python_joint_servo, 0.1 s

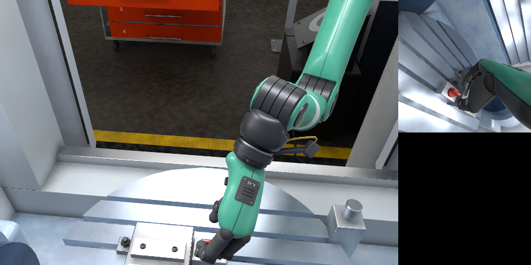R joints -65 34 92 -9 -91 -33, 410 613 1047, 41 -18 -89, 8 98 -16, 40, tips 21 28 153, 30 88 155, 6 89 154. Camera 402 983 1609, 7 -75 -66, -99 -10 0
arm.servo_j([-1.142, 0.588, 1.614, -0.160, -1.588, -0.577])
arm.gripper.move(0.040)
arm.move_thumb(0.021, 0.028, 0.153)
arm.move_index(0.030, 0.088, 0.155)
arm.move_middle(0.006, 0.089, 0.154)

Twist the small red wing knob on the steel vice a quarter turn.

arm.servo_j([-1.147, 0.558, 1.605, -0.163, -1.550, -0.565])
arm.gripper.move(0.034)
arm.move_thumb(0.021, 0.029, 0.153)
arm.move_index(0.030, 0.087, 0.155)
arm.move_middle(0.006, 0.089, 0.155)
